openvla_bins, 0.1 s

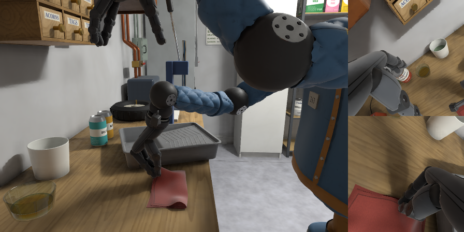R -56 157 700, 36 92 16, -89 28 37, 0, tips 17 37 123, 23 47 124, 6 49 126, -13 47 121. L -85 -153 491, 1 97 24, 100 1 -7, 96, tips 17 13 122, 29 -106 123, 6 -107 125, -18 -107 121. Camera 365, -1 -97 -24

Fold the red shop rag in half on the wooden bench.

127 130 129 127 129 123 0 128 128 128 128 128 128 128 128 128 128 128 128 128 128 128 128 128 128 255 128 128 128 128 128 128 128 128 128 128 128 128
